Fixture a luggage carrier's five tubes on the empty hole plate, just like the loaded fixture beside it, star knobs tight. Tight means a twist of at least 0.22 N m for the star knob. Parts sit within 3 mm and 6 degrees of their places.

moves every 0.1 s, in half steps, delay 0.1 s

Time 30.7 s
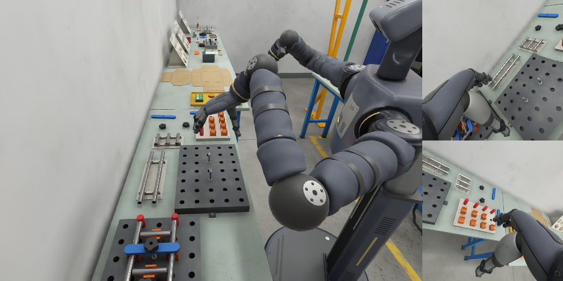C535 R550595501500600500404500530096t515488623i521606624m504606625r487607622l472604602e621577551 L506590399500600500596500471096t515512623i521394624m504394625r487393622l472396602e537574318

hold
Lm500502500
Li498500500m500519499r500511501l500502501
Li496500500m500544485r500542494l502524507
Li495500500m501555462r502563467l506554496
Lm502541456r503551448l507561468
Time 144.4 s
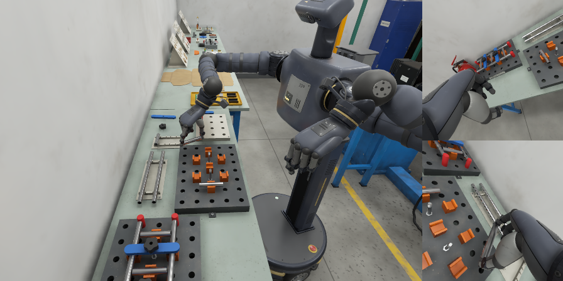C535 R483629441500600500415500447053t515502625i515594627m506545563r490543556l478542551e496581535 L554590357500600500595500531016t515475625i515431625m507457575r490460566l478461560e649574343

R540500455500536500500
R540502455500536500500
R540504455500536500500e509500408
R540514453500534500500e513506410 Le500498500
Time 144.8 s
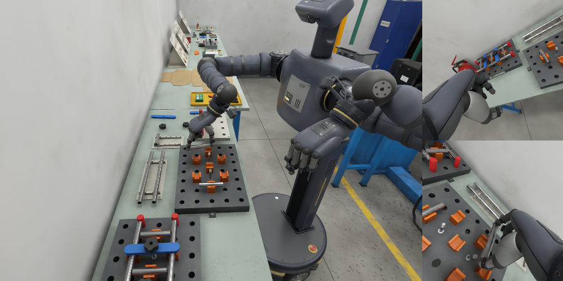C535 R492629431500600499404500473053t515502625i515594627m506545563r490543556l478542551e496582517 L554590357500600500595500531016t515475625i515431625m507457575r490460566l478461560e649574343

R540524455500528500500e517514421
R529538469502516500500
R513540484502506500500
R504528496
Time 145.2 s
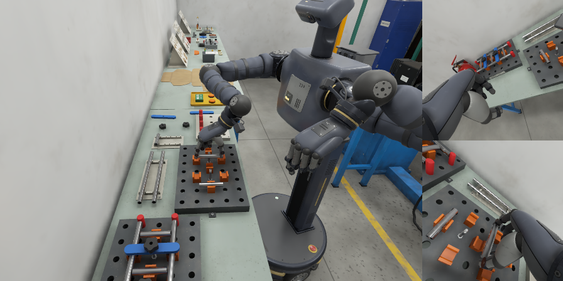C535 R499634422500600500400500493053t515502625i515594627m506545563r490543556l478542551e499585501 L554590357500600500595500531016t515475625i515431625m507457575r490460566l478461560e649573343

R500508500498500500500
hold
hold
R500508500
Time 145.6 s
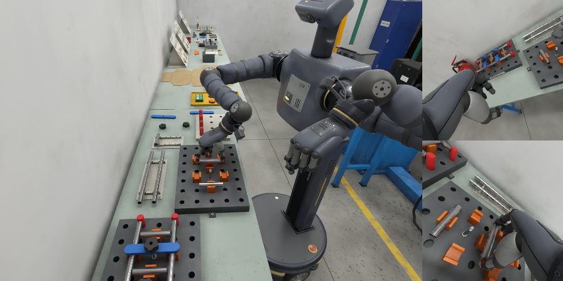C535 R500638422500600500400500494053t515502625i515594627m506545563r490543556l478542551e499587500 L554590358500600500595500530016t515475625i515431625m507457575r490460566l478461560e649573343

R500516500
R500520500
R500518500
R500514500
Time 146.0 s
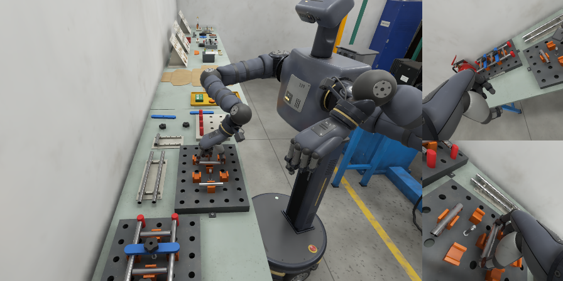C535 R500641421500600500400500494053t515502625i515594627m506545563r490543556l478542551e500589500 L554590357500600500595500531016t515475625i515431625m507457575r490460566l478461560e649573343

R500510500t501509500i501491501
Rt500503500i500497500
Rt500499500i500501500
Rt500498500i500502500
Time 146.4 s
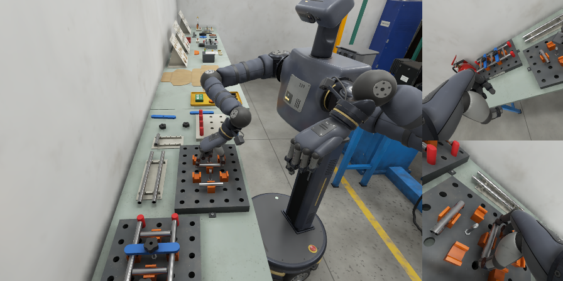C535 R500643421500600500400500494054t515501625i515594627m506545563r490543556l478542551e500590500 L554590357500600500595500531016t515475625i515431625m507457575r490460566l478461560e649573343

Rt500497501i500503500
Rt500496500i500503499
Rt500490498i500506498m500499505r500498504l501499504
Rt500491498i500506498m500498507l500499503
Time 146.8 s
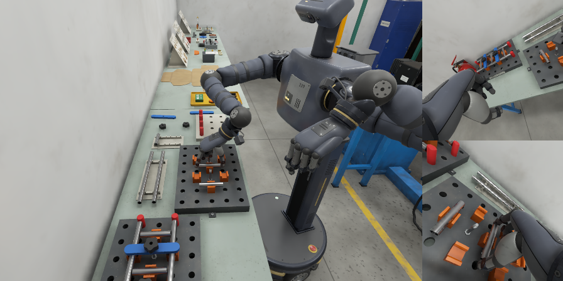C535 R500643421500600500400500494059t515497625i515598626m506545563r490543556l478542551e500590500 L554590357500600500595500531016t515475625i515431625m507457575r490460566l478461560e649573343

Ri500506499m500498507r500498507l501498506
Rm500500506r500500504l500500503
Rm500501504r500500504l500500503
Ri500501500m500501503l500500502
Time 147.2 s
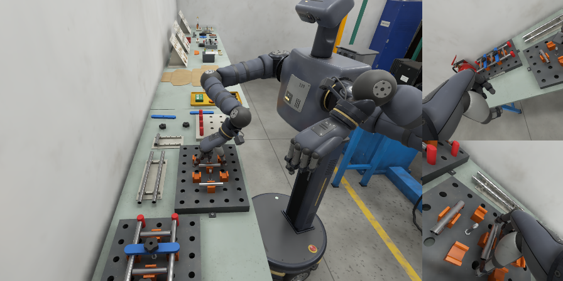C535 R500643421500600500400500494071t515488623i515605624m506542571r490541562l478540557e500590500 L554590357500600500595500531016t515475625i515431625m507457575r490460566l478461560e649573343

Rr500500502
Rm500500501
Rr500499501l501500501
Rr500499501
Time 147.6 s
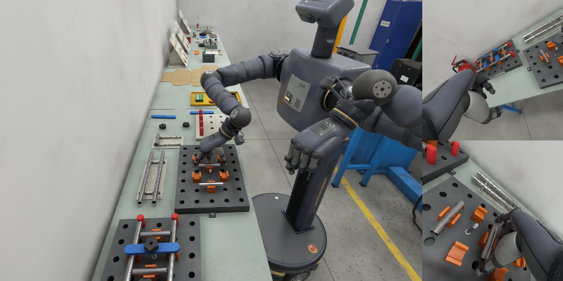C535 R500643421500600500400500494072t515488623i515606624m506543574r490540565l479540559e500590500 L554590357500600500595500531016t515475625i515431625m507457575r490460566l478461560e649573343

hold
Rl500499501
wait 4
R500494500
R498470502
R494444506500498500500t500501500i500499500
R475440523500488500500e485458539
